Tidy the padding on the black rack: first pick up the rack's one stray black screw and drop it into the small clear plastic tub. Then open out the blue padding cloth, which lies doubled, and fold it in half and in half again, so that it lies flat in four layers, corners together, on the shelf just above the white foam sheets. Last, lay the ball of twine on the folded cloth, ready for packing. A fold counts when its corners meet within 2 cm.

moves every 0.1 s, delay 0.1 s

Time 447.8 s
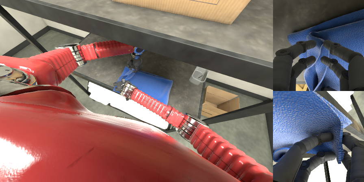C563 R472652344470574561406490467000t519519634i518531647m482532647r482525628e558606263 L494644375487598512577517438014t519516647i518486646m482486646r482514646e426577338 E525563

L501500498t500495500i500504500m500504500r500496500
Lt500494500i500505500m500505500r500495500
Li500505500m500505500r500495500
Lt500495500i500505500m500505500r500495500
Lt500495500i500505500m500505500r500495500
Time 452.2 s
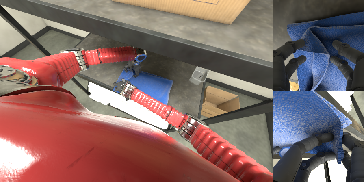C563 R472652344470574561406489467000t519519634i518531647m482532647r482525628e558606263 L488652373475595517584530455057t519537647i518464647m482464647r482536647e427581336 E525563

L488498505500499500500t500502500i500498500m500498500r500502500
L488499506500498500500t500503500i500497500m500497500r500503500
L487499506500498499500
L488499505
L487499505500499499500
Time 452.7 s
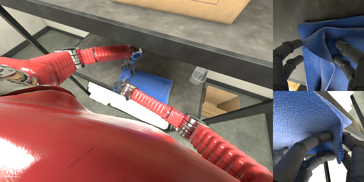C563 R472652344470574561406489467000t519519634i518531647m482532647r482525628e558606263 L482651377476596516585529457064t519541647i518460647m482460647r482541647e422580336 E525563

L488499505500498499500i500499500
L488499506500498499500
L487499506499499499500
L487499505499499499500
L488499505499498498500
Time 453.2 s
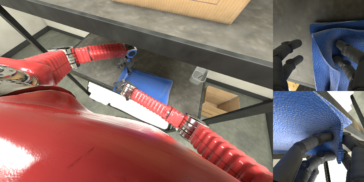C563 R472652344470574561406489467000t519519634i518531647m482532647r482525628e558606263 L475652380477596514587527459065t519541647i518460647m482459647r482541647e417578335 E525563

L488499505499498498500
L487499506499498498500
L487500506
L488499506499499498500
L487498506499498498500
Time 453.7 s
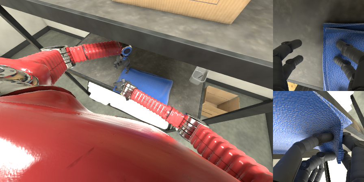C563 R472652344470574561406489467000t519519634i518531647m482532647r482525628e558606263 L469652383480597511589523461066t518541647i518460647m482459647r482541647e413576334 E525563

L486497506499498497500
L487496505498499496500
L488494506498499496500
L490493505498499495500
L491492504497499495500
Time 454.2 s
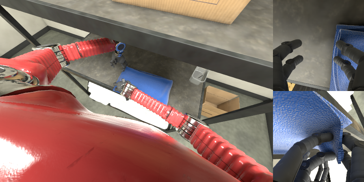C563 R472652344470574561406489467000t519519634i518531647m482532647r482525628e558606263 L463650386487599508592515463066t518541647i518460647m482459647r482541647e407574333 E525563

L491491504497500495500
L492491505497500495500
L491491505497499495500
L492491504498499495500
L495494502
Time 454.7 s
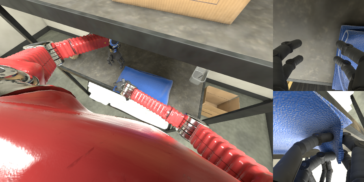C563 R472652344470574561406489467000t519519634i518531647m482532647r482525628e558606263 L458646389496600502593505463066t519541647i518460647m482459647r482541647e402570332 E525563

hold
L500499499
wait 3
L499499499
hold
L499499499
hold
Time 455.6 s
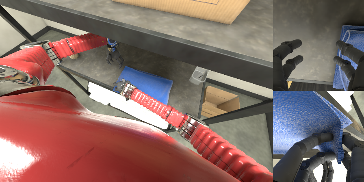C563 R472652344470574561406490467000t519519634i518531647m482532647r482525628e558606263 L458646389497600502593504463066t519541647i518460647m482459647r482541647e402570332 E525563

L500499499
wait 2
R498501500
R498503500
R498503499
R498501499t499500501i500469488m500468488r500503500
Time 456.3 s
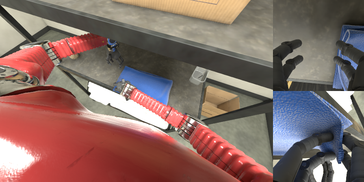C563 R472653345470574561406490467000t519519634i518531647m482532647r482525628e557606263 L458646389497600502593504463066t518541647i518460647m482459647r482541647e402570332 E525563

Rt499481510i500484495m500483495r500477514
Rt499456514i500503499m500502499r500451519
Rt499447513i500511499m500509499r500437518
Rt500450504i500517500m500513499r500436512
R501499500t500464500i500495499m500495499r500481502
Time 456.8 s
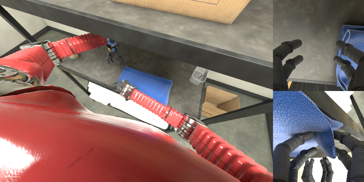C563 R471653344470573561406489466050t518471646i518537646m482537646r482470647e556606263 L458646389497600502593504463066t518541647i518460647m482459647r482541647e402570332 E525563

Rt500478503i500470494m500471494r500539489
Rt500504503i500453484m500454484r500564476
Rt500521499i500454478m500454478r500562467
Rt501498499i500526505m500526505r500485507
Rt501497498i500543513m500529506r500458508
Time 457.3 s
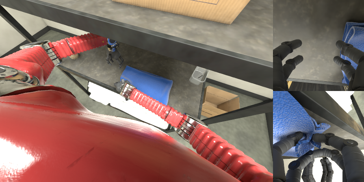C563 R471653345470574561406490467012t518467647i518495633m482514642r482503640e556606263 L458646389497600502593504463066t519541647i518460647m482459647r482541647e402570332 E525563

Rt501491498i500552513
Rt501495498i500524502r500468502
Rt501495499i500507500
hold
Rt500495501
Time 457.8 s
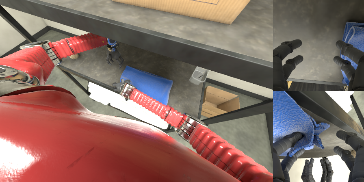C563 R471653345470573561406490466066t519459645i518542647m482541647r482460647e557606263 L458646389497600502593504463066t518541647i518460647m482459647r482541647e402570332 E525563

Ri500499500
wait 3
R502500500t500497501
hold
R501499500
hold
R499500499500499500500
R497500497500497500500
R495499495500496500500t501498501
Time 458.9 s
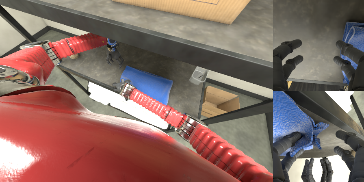C563 R471653344470574560407490465068t518457647i518541647m482541647r482459647e557606263 L458646389497600502593504463066t519541647i518460647m482459647r482541647e402570332 E525563

R492498493500494500500t501500501
R489498491500492500500
R489498490500491501500t500503500
R489496489500491501500t500503499
R490494490500492500500t500503499
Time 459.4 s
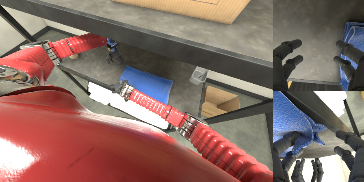C563 R466652340462573556412490454069t519456647i518541647m482541647r482459647e558605264 L458646389497600502593504463066t519541647i518460647m482459647r482541647e402570332 E525563

R491492492500494500500t500503499
R492489493500495500500
R494485495500495500500t500501500
R496480496500496501500
R498479498t500499500
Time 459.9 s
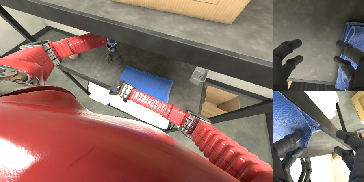C563 R462647336456573552417490444066t519460646i518541647m482541647r482459647e560603267 L458646389497600502593504463066t519541647i518460647m482459647r482541647e402570332 E525563

R499480499
R499485499
R500492500
hold
hold
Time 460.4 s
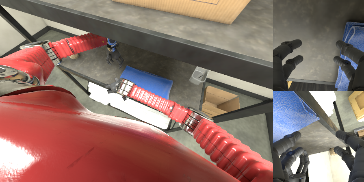C563 R461640336455573551418490444067t519459646i518541647m482541647r482459647e560602269 L458646389497600502593504463066t519541647i518460647m482459647r482541647e402570332 E525563

hold
R504499498498503502500
R509500496496507505500
R513500494494510507500
R515500492494512509500
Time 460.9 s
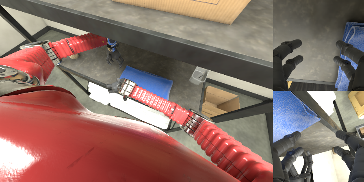C563 R465640335455573551414481452067t519459646i518541647m482541647r482459647e562604265 L458646389497600502593504463066t518541647i518460647m482459647r482541647e402570332 E525563

R516500493493513510500
R516501493493513509500
R516500493493513509500
R515500493494513509500
R516500493494513509500
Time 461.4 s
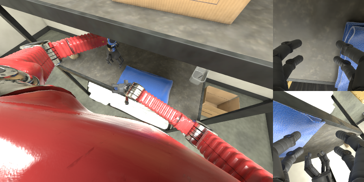C563 R473640331455572553411461477067t519459646i518541647m482541647r482459647e566611254 L458646389497600502593504463066t519541647i518460647m482459647r482541647e402570332 E525563

R516500493493513510500
R516500493493513510500
R515500493493513509500
R516501493493513509500
R516500493494513509500
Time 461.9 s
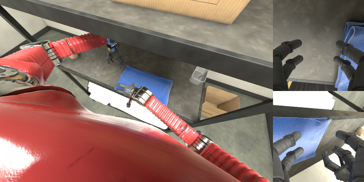C563 R482641328455571555417444505067t519459646i518541647m482541647r482459647e569615243 L458646389497600502593504463066t519541647i518460647m482459647r482541647e402570332 E525563

R518500493494513509500
R519500493494513509500
R521501493494513509500
R521501493495514509500
R520501493495513509500
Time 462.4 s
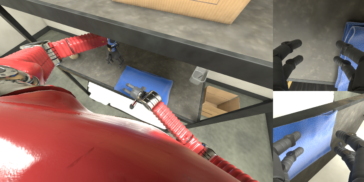C563 R493642324457569558432433530067t519459646i518541647m482541647r482459647e571618230 L458646389497600502593504463066t519541647i518460647m482459647r482541647e402570332 E525563

R519500494495513508500
R516500495496511507500
R511500496497507505500
R505499498
R502499499500501501500
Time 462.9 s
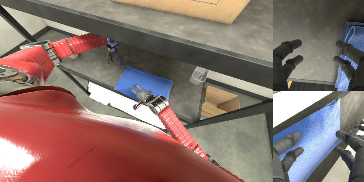C563 R500642322459569560446429545067t519459646i518541647m482541647r482459647e571619222 L458646389497600502593504463066t518541647i518460647m482459647r482541647e402570332 E525563

R500499499500501500500
hold
hold
L497499497497496498500
L494499495495491496500
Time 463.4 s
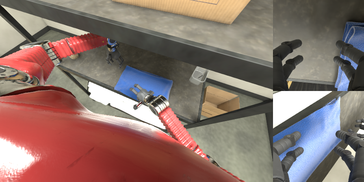C563 R500642322459569560446429545067t519459646i518541647m482541647r482459647e571620222 L458646388498600501594502465066t518541647i518460647m482459647r482541647e402570332 E525563

R499499500 L492500494495487494500
L491500494494486494500
L490500493494485494500
L491500493494485494500
L491500493493486494500
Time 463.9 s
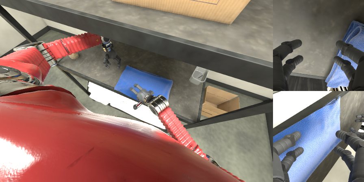C563 R500642322459569560446429545067t519459646i518541647m482541647r482459647e571620222 L453647385510599491599490491066t519541647i518460647m482459647r482541647e397570328 E525563

L491500493493486494500
L491500493494485494500
L491500492494485494500
L491500492493486494500
L492500492493486494500
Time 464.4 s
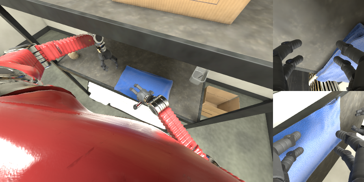C563 R500642322459569560446429545067t519459646i518541647m482541647r482459647e571620222 L449647381524596483596479519066t519541647i518460647m482459647r482541647e391569325 E525563

L493501491493486495500e491502490
L495501489493487495500
L497502487492489496500
L498501488492490497500
L499502487492491498500
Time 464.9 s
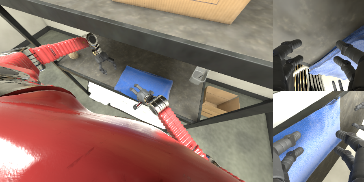C563 R500642322459569560446429545067t519459646i518541647m482541647r482459647e571620222 L447648375536590477587477544066t518541647i518460647m482459647r482541647e387570321 E525563

L500502487492491498500
L500502486492491498500
L500502487492491498500
L500502487492491498500
L499502487492491498500
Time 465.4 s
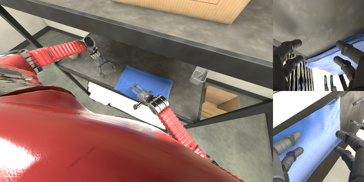C563 R500642322459569560446429545067t519459646i518541647m482541647r482459647e571620222 L447650368543585471577482561066t518541647i518460647m482459647r482541647e385570318 E525563

L499502486492490497500
L500502487492490497500
L500502487492491498500
L500502487492491498500
L500502486492491498500
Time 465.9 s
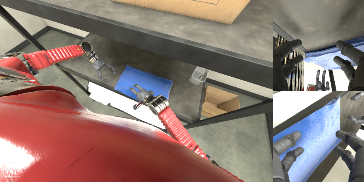C563 R500642322459569560446429545067t519459646i518541647m482541647r482459647e571620222 L447651361552579467564489576066t518541647i518460647m482459647r482541647e382570314 E525563

L499502486492491498500
L499502487492491497500
L499502486492490497500
L500502486492490498500
L500502486493491498500
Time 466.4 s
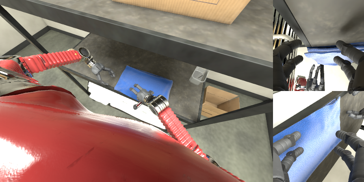C563 R500642322459569560446429545067t519459646i518541647m482541647r482459647e571620222 L447653354562571466549499587066t519541647i518460647m482459647r482541647e379569310 E525563

L500502488493492498500
L499502490494493498500
L499501494496496499500
hold
L500499500500500500500
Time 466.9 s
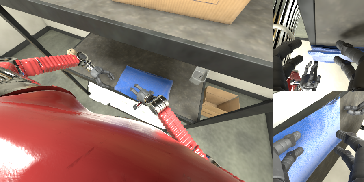C563 R500642322459569560446429545067t519459646i518541647m482541647r482459647e571620222 L447654350567567466541505591066t519541647i518460647m482459647r482541647e377569308 E525563

hold
L499499498501499500500
L496498492502495501500
L493496485503491501500
L491496479503488501500
L491496477503486501500
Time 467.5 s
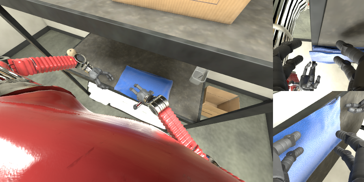C563 R500642322459569560446429545067t519459646i518541647m482541647r482459647e571620222 L446653346568569475532503595066t519541647i518460647m482459647r482541647e371560304 E525563

L490496476504485501500
L491496477504485501500
L493498480503485501500
L495500483503486501500
L499503487502486501500
